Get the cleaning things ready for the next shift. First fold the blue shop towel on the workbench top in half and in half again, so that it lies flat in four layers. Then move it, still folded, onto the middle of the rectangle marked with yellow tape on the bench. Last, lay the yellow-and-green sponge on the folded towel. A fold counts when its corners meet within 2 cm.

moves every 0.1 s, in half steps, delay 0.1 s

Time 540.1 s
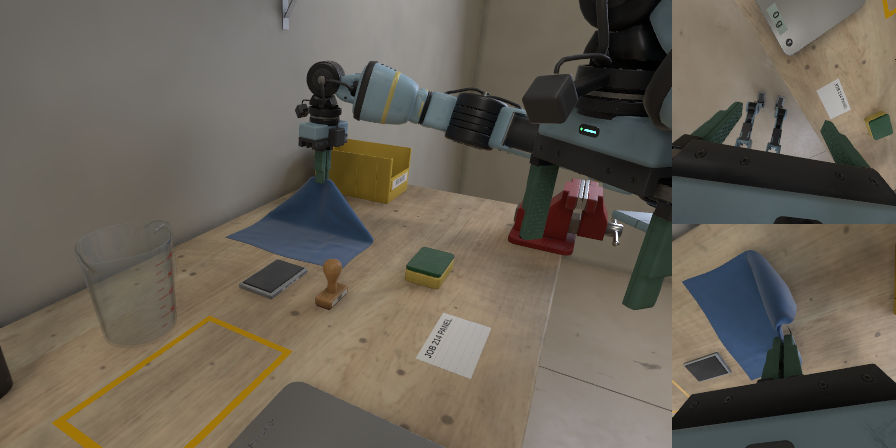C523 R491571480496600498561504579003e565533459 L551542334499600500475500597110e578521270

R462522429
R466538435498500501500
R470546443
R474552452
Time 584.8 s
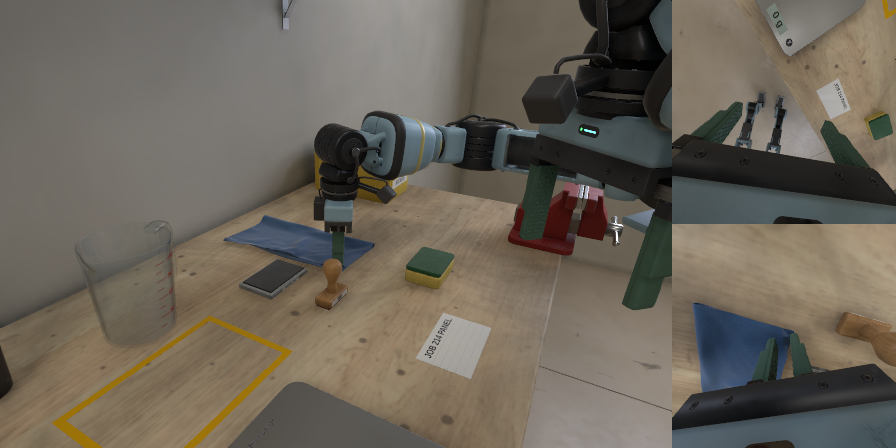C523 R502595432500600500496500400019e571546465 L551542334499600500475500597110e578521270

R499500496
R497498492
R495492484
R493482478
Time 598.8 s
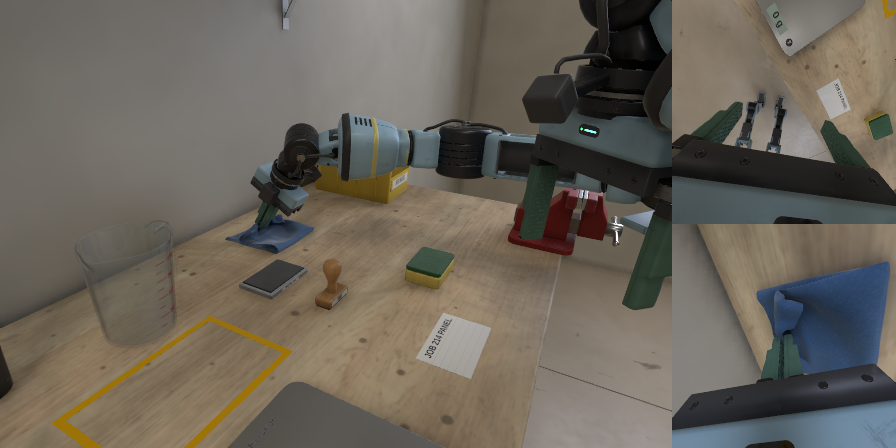C523 R459594472456587523575550456004e560546453 L551542334499600500475500597110e578521270

R485498506500500500510
R488498504500500500509
hold
hold
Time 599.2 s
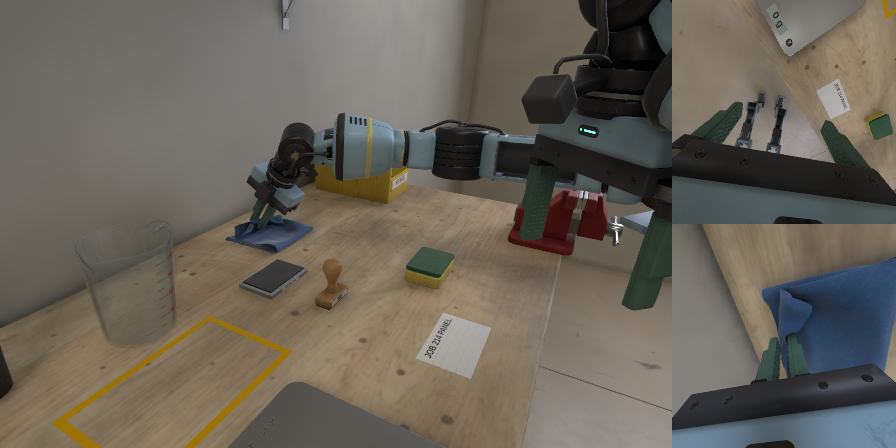C523 R457594473456587523575550456013e557546450 L551542333499600500475500597110e578521270

hold
hold
hold
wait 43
R500500500500500500511
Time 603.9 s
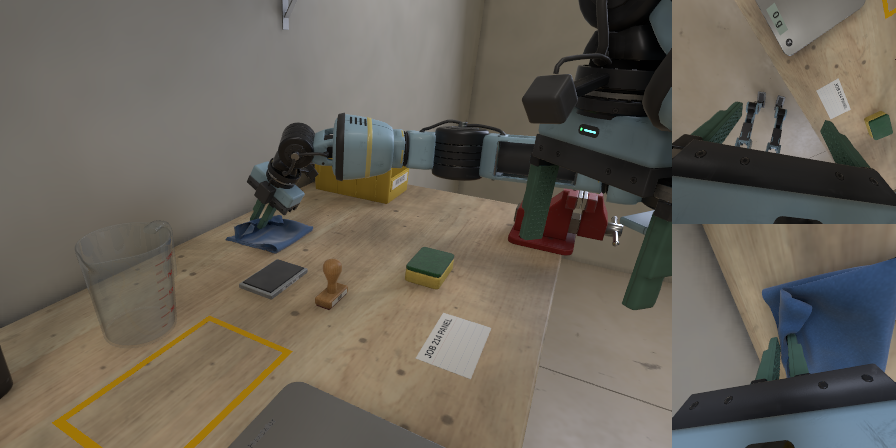C523 R457594473456587523575550456013e557546450 L551542334499600500475500597110e578521270

R498500501
R497500502500500500510
R494500502
R492500503501500502500
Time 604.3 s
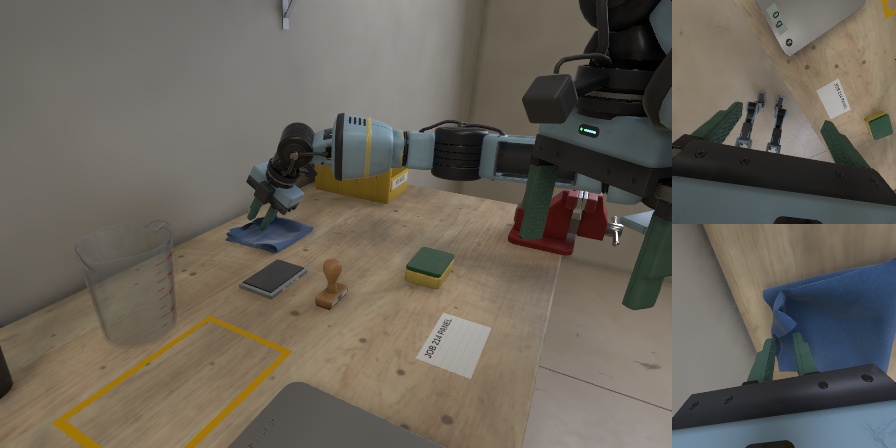C523 R456594473456587523575550456026e557546449 L551542334499600500475500597110e578521270

R486496505503500508500
R483490510507500512500
R484474512508500514500
R488456507506500511507
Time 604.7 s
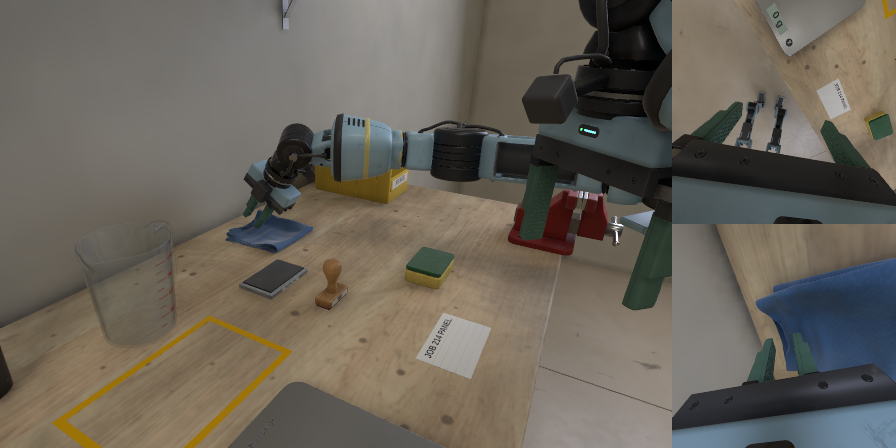C523 R453593475451583526571556457026e556546448 L551542334499600500475500597110e578521270

R508444497499500498500
R528444484491500484510
R546460475486500475500
R553478468484500469507
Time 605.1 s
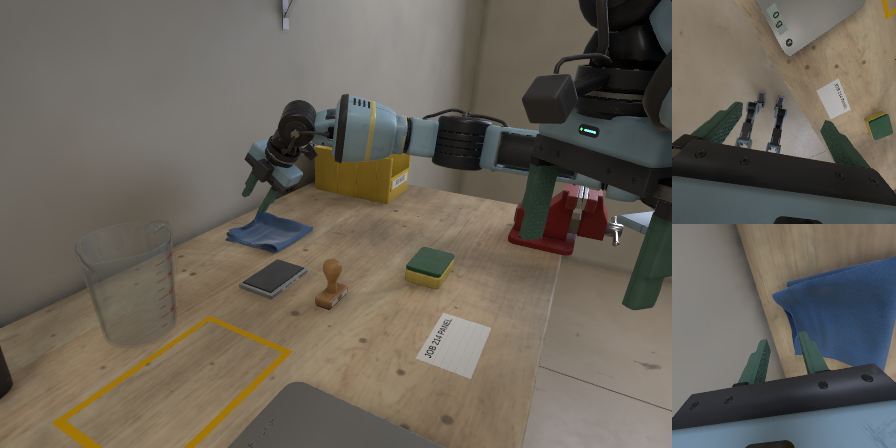C523 R457581473454586524574551456041e558541450 L551542333499600500475500597110e578521270

R559490466483500468500
R562496463483500468500e506482505
R567506462484500469500
R567514462486502471500
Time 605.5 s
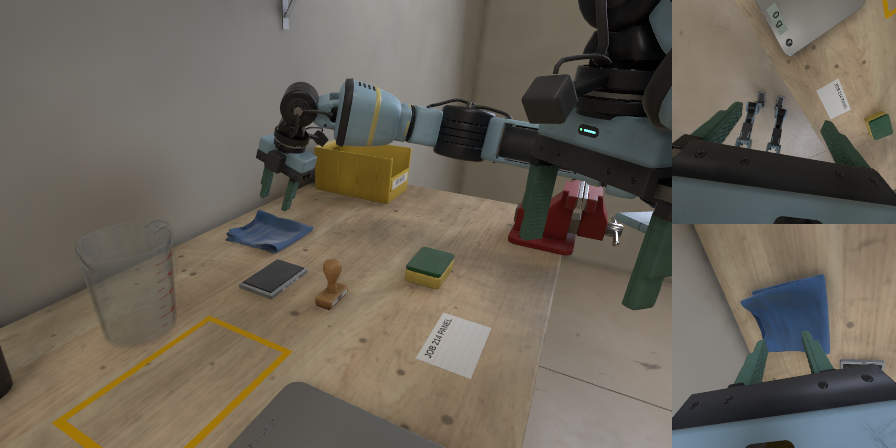C523 R469579466475596513583528451048e559537451 L551542334499600500475500597110e578521270

R554522469489502476500
R536516478492500483503
R519510488494500489500
R506504495
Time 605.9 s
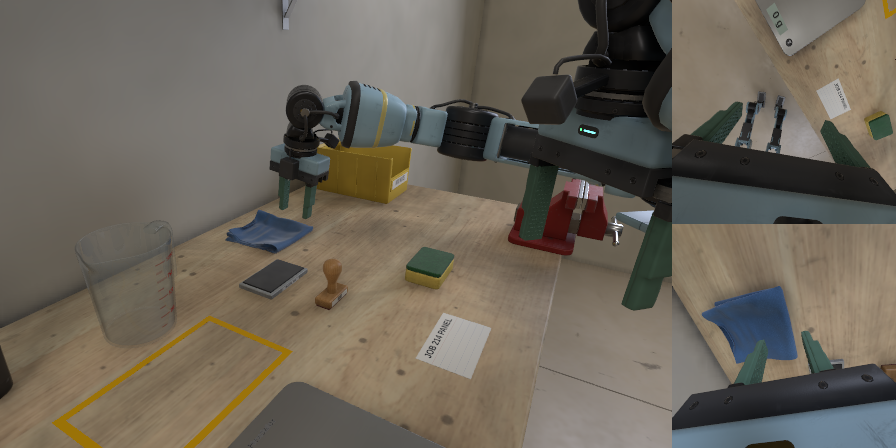C523 R480582460490599506586512450051e561538455 L551542334499600500475500597110e578521270

hold
R500500500
hold
hold
R497518500501498502500
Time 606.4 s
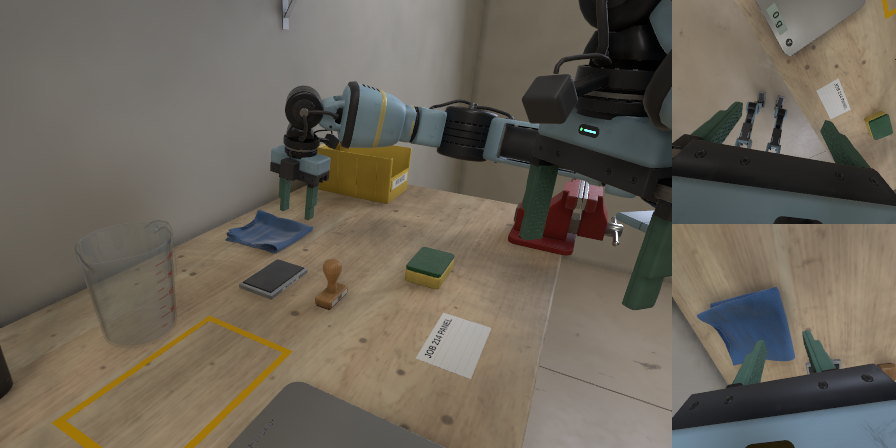C523 R480582460491599505586510449051e561538454 L551542334499600500475500597110e578521270

R496534501502498503500
R495544504502498503500
R495548504501498504500
R496544501500498503500
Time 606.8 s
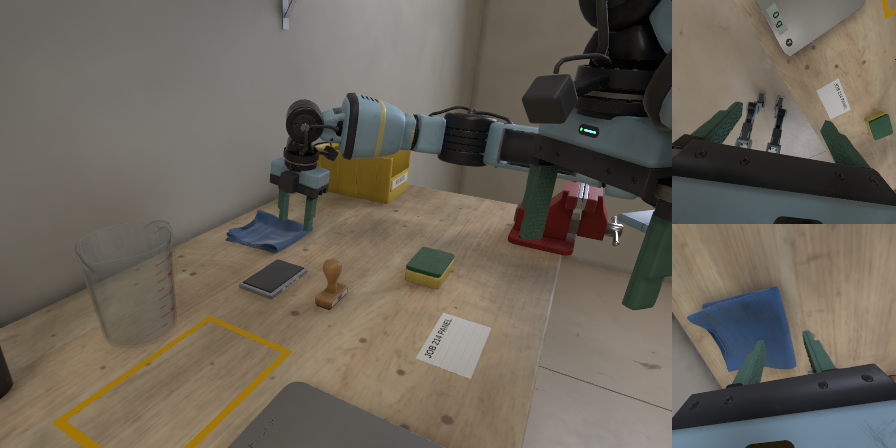C523 R479590460489599507586513451051e562541455 L551542334499600500475500597110e578521270

R497536502501498502500
R498530501
R500524500
R500512500
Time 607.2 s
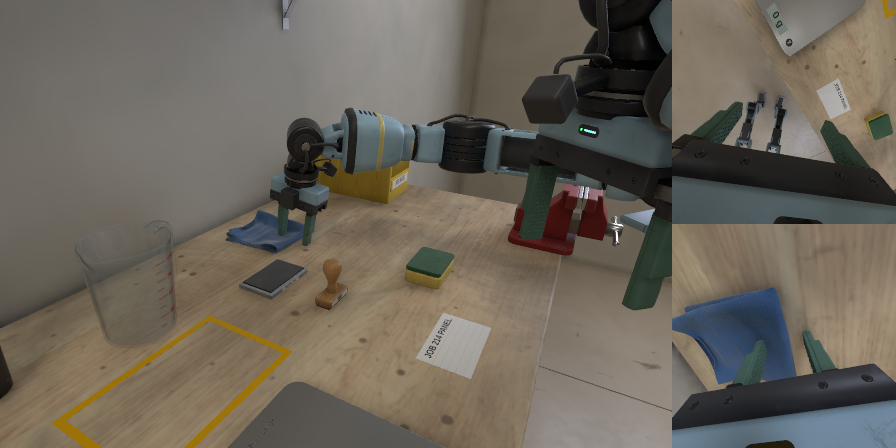C523 R478598460488599507587514452051e562544456 L551542333499600500475500597110e578521270

R500508500
hold
hold
R495508504500500500489
R491506504500500500479
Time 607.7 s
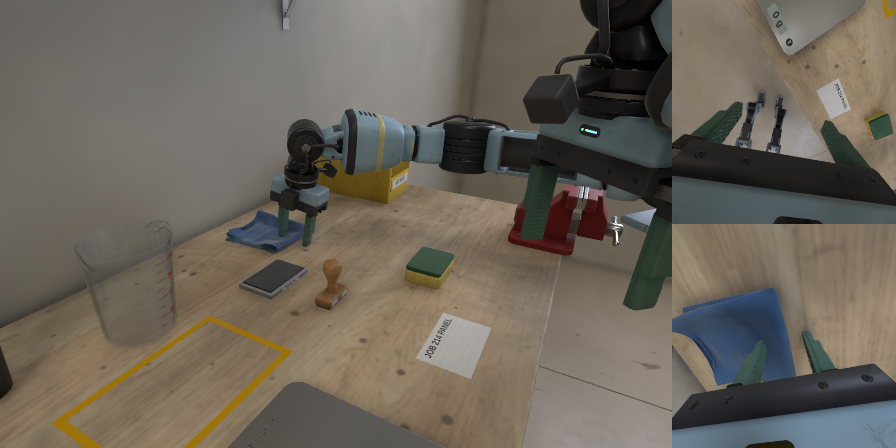C523 R478598460488599506587513452051e562544456 L551542333499600500475500597110e578521270

R488506507
R488504507501500502488
R488504507
R488504507501500502490
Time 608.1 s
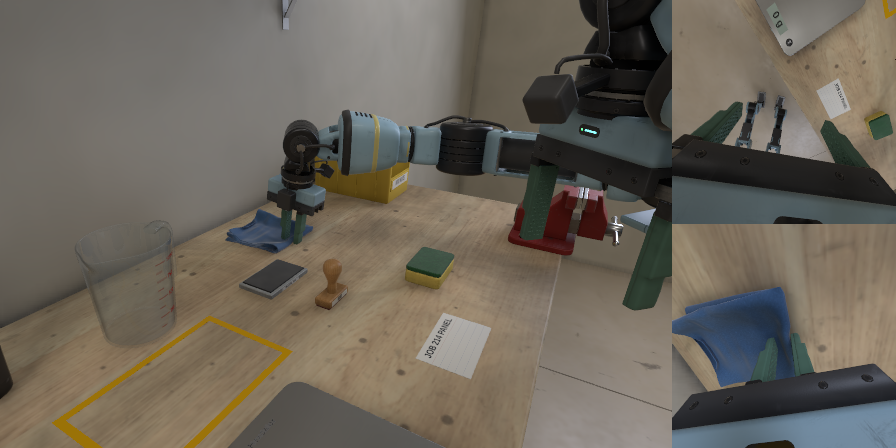C523 R477598461488599506587513452020e560545453 L551542333499600500475500597110e578521270

R486506508
R488504507500500500494
R489506506500500500494
R492506503
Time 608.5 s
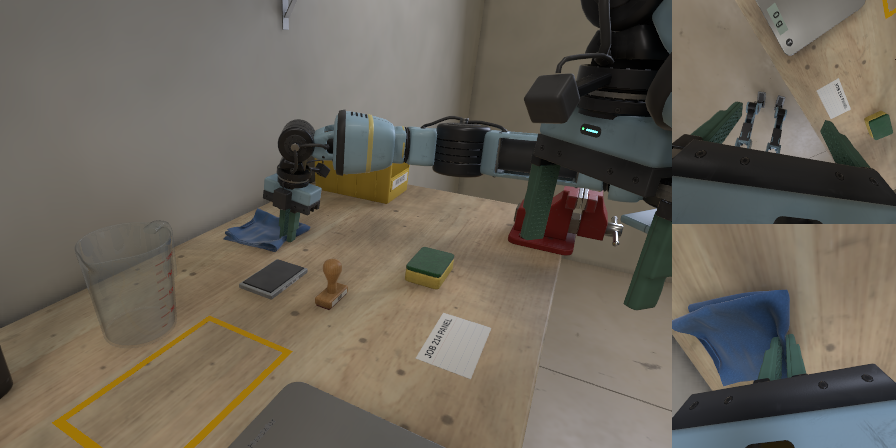C523 R474598463488599506587514452008e557544449 L551542333499600500475500597110e578521270

R495506504
R497506502
hold
hold
R497486502501500502500
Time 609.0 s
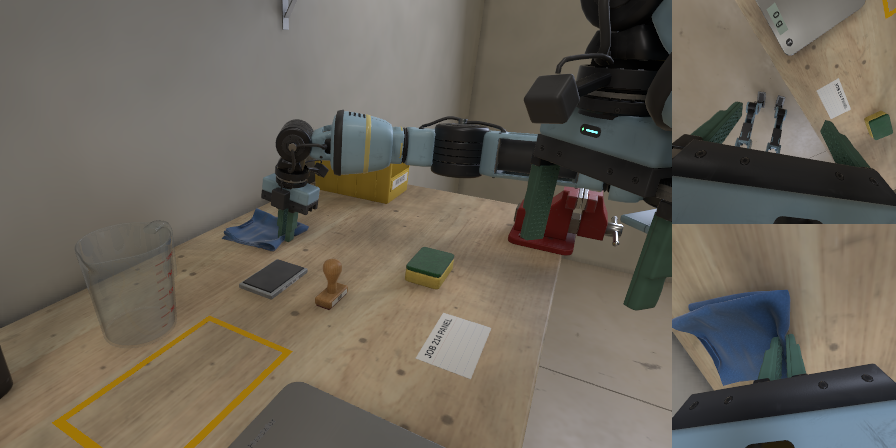C523 R474598463488599506587514452008e556544448 L551542333499600500475500597110e578521270

R495464504502500503500
R492444503503500508500
R491432504503500508500
R489424506504500509500
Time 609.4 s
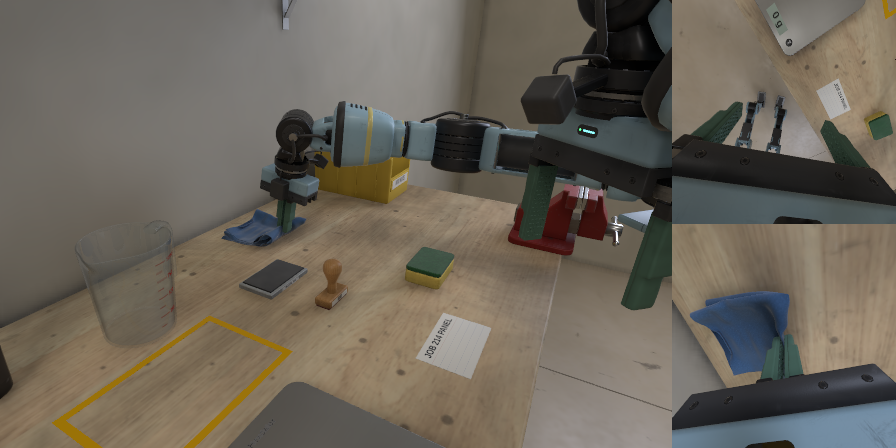C523 R472592463485599508586517452004e557541449 L551542334499600500475500597110e578521270

R486422505506500511500
R486420505504500512500
R486420495504500512500
R488422481503500508500
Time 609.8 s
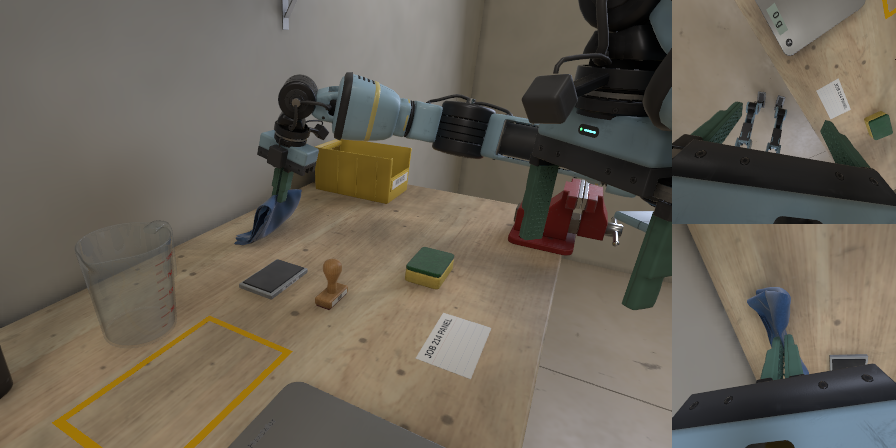C523 R470575465477597511585525453004e558534450 L551542334499600500475500597110e578521270

R491428472504500505500
R493440470
R495458476501500502500
R498478487
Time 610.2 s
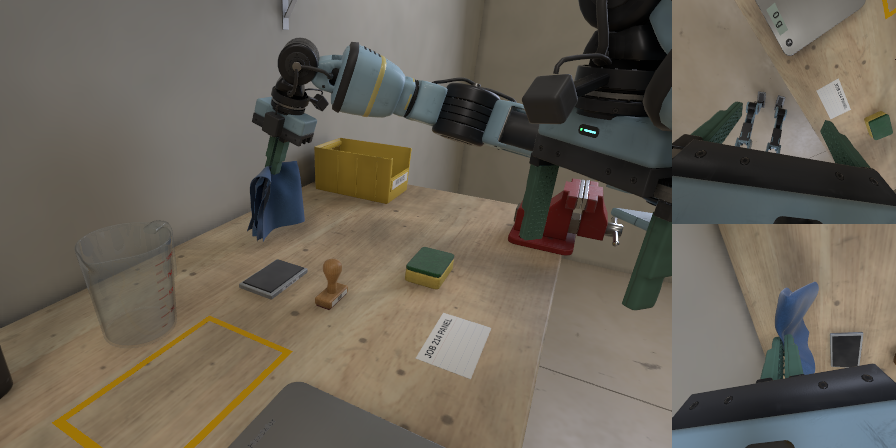C523 R468559460473595513583530454004e557528446 L551542333499600500475500597110e578521270

hold
hold
hold
hold
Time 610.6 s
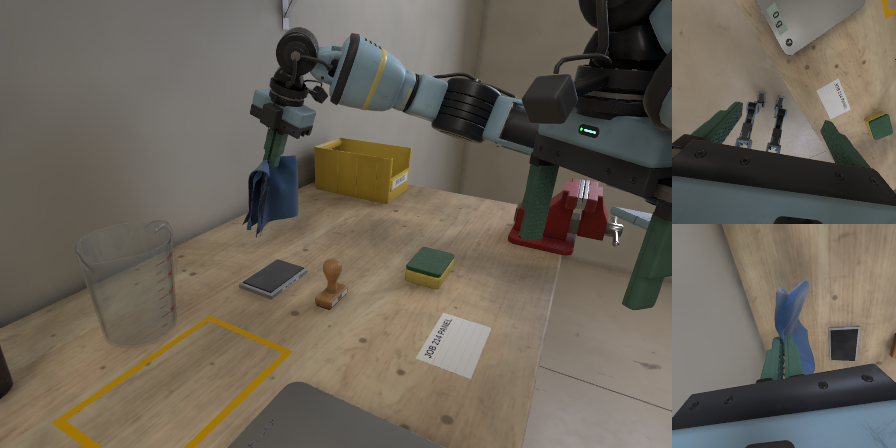C523 R467556458472595513583531454004e556526445 L551542334499600500475500597110e578521270

hold
hold
hold
hold
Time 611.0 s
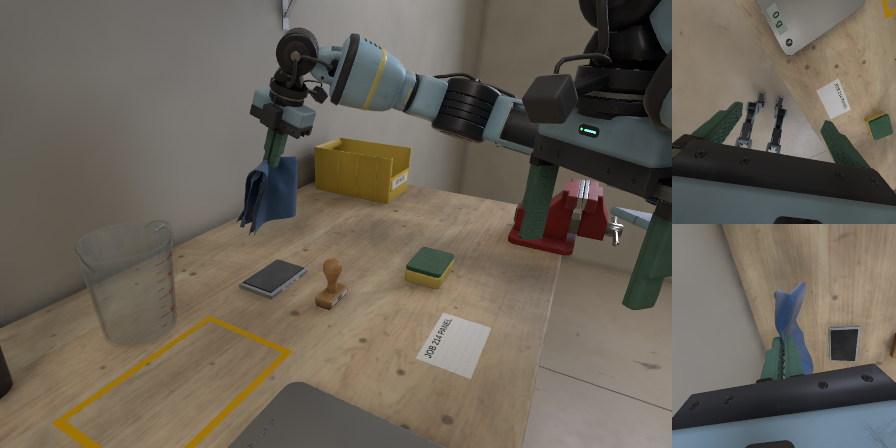C523 R467556458472595513583531454004e556526445 L551542334499600500475500597110e578521270

R502496476
R502490449
R504486425500500497500
R506482408499500496500
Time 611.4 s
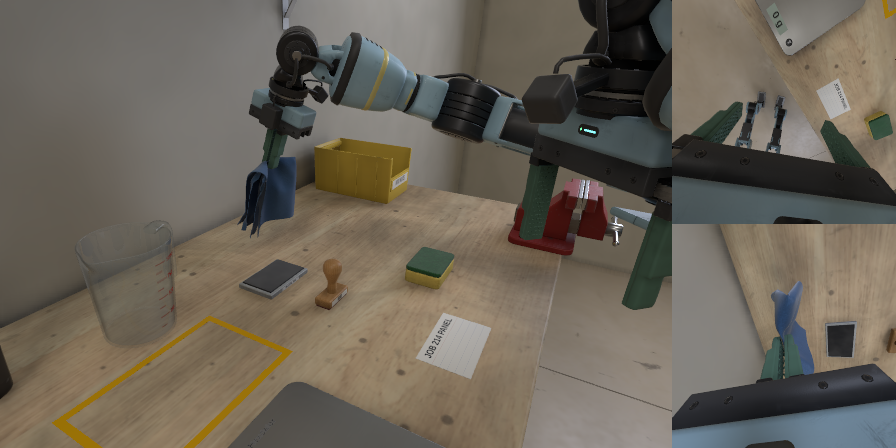C523 R468555453472595513583531454004e556526445 L551542334499600500475500597110e578521270

R507480400499500496500
R505482396
R502484396
R499486396500502500500
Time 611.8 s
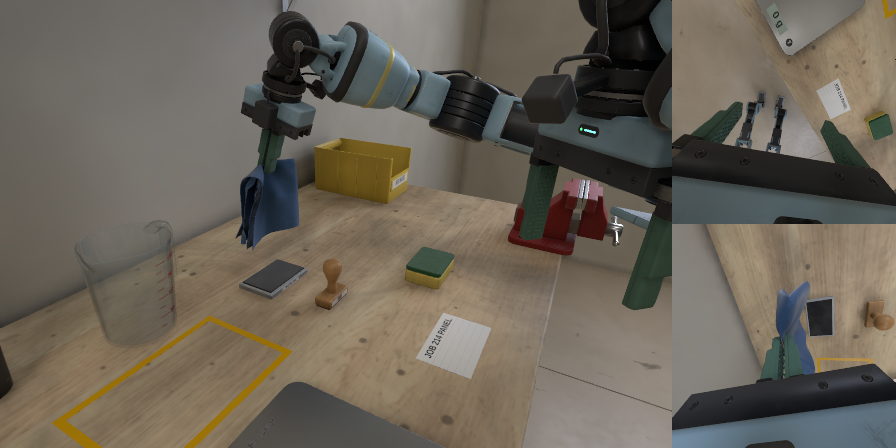C523 R469551431475596513584528454004e553525440 L551542334499600500475500597110e578521270

R494490395501502504500
R488494397503500508500
R482500399504498512500
R476504398502500516500e485496446
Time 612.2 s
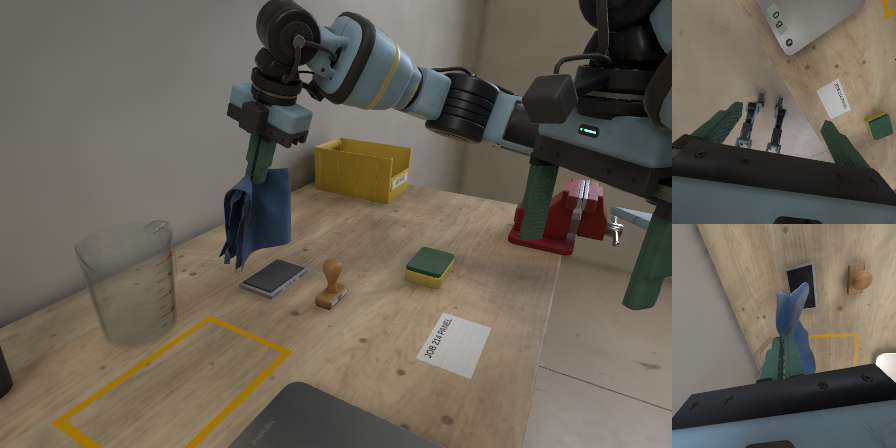C523 R468549408472595514583531453004e549523429 L551542333499600500475500597110e578521270

R472508399502500519500e489494446
R469510398503500520500e490498440
R470510403506500521500e486510431
R466508401504500522500e489508426
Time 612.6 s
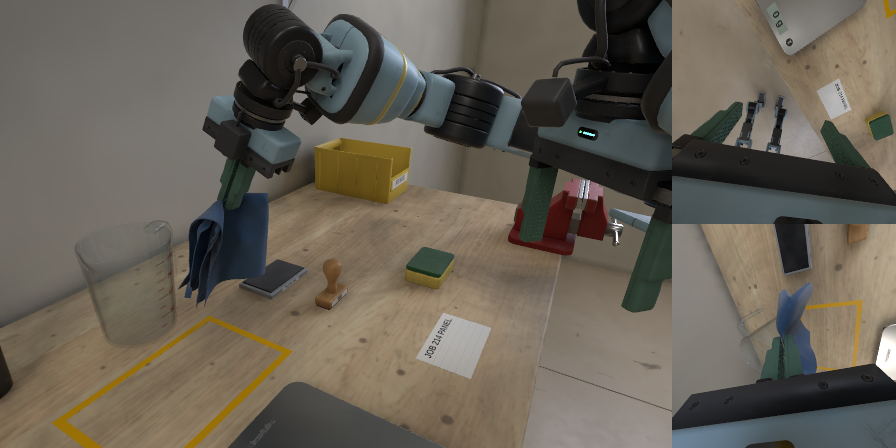C523 R462551386460590517578543454004e546523416 L551542333499600500475500597110e578522270

R464520405505500524500
R460522410506500525500
R455530436509500526500
R452546469512500526500
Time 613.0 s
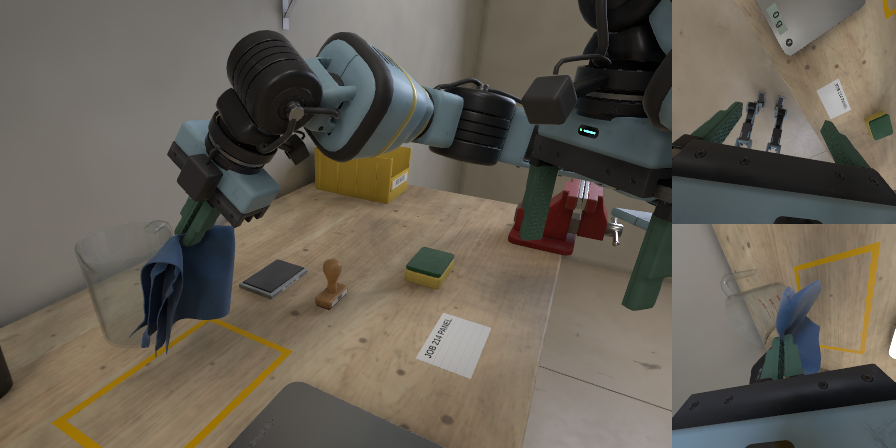C523 R454554365446581520569557456004e545525398 L551542334499600500475500597110e578521270

R459558496510500520500
R475568506508500511500
R498568501503502498500
R520562487499502488500
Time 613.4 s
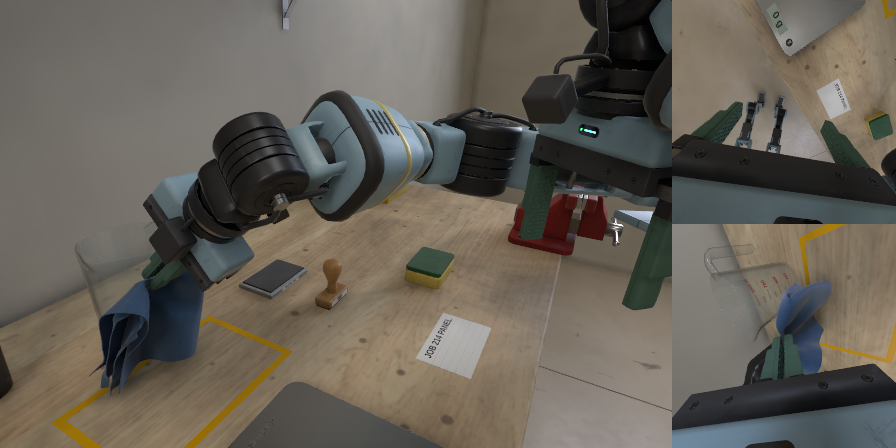C523 R446567362435572527560569460004e545533390 L551542334499600500475500597110e578521270

R533556480497500482500
R538556481496500481500
R540552480496502481500
R539548478497504480500
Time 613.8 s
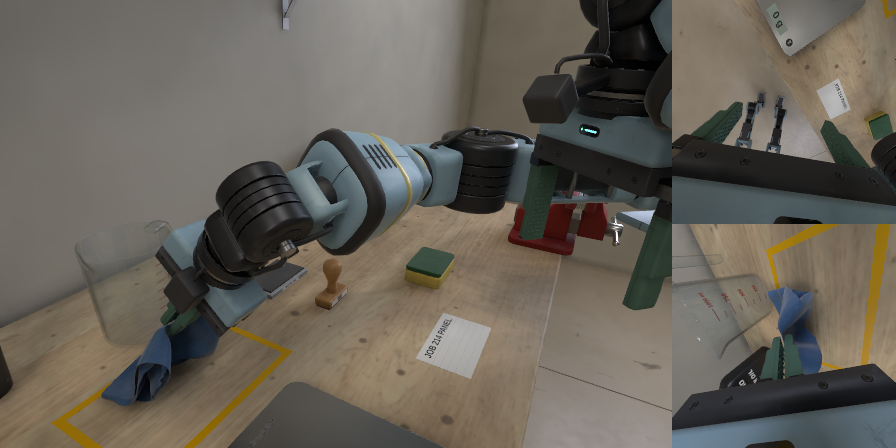C523 R452580358444579526567561459004e545538390 L551542333499600500475500597110e578521270

R533540478498502481500
R528532484499502486500
R517518492
R506506498500500497500
